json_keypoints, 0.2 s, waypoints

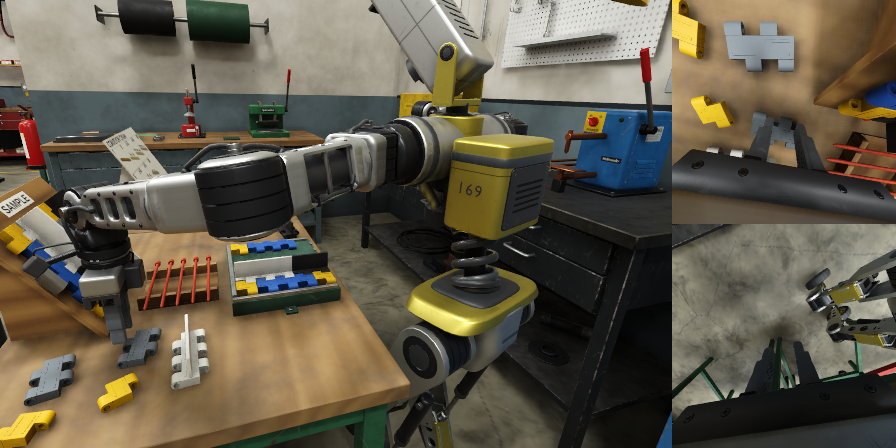R 291 -215 152, 0 0 -100, -91 41 0, 28. L 198 609 43, 1 0 -100, 94 -35 1, 30. Base. Camera -410 651 412, 74 -58 -34, -61 -79 2
{"right": {"points": [290.8, -214.6, 272.4, 312.7, -224.6, 152.5, 269.3, -204.9, 152.4]}, "left": {"points": [197.0, 609.5, 163.0, 220.8, 600.4, 43.2, 174.5, 617.9, 42.8]}, "base": [0.0, 0.0, 0.000]}

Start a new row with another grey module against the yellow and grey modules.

{"right": {"points": [290.8, -214.3, 272.7, 312.3, -224.6, 152.7, 269.0, -204.8, 152.7]}, "left": {"points": [198.0, 609.2, 152.0, 221.9, 600.2, 32.2, 175.6, 617.8, 31.9]}, "base": [-0.3, 0.0, -0.001]}
